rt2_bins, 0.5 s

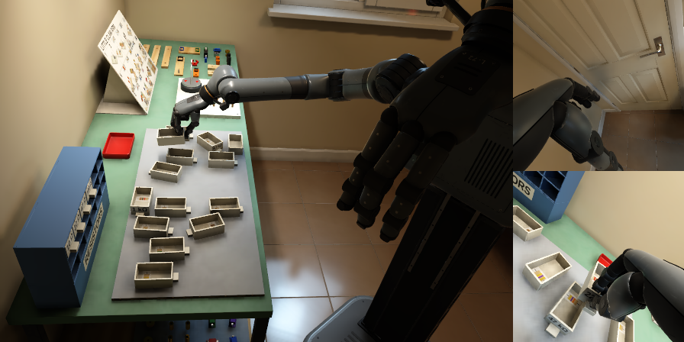R 327 -740 111, 9 -7 -99, 84 -54 11, 0, tips 16 40 122, 24 53 125, 6 53 123, -13 40 62. L 602 60 581, 0 0 -100, -100 0 0, 96, tips 17 13 122, 29 -106 123, 6 -107 125, -18 -107 121. Camera 923 182 812, -57 -55 -61, -75 65 11

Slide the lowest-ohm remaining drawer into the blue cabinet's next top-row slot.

0 197 185 150 125 120 130 255 128 128 128 128 128 128 128 128 128 128 129 125 128 128 128 128 128 128 0 128 128 128 128 128 128 128 128 128 128 128 128
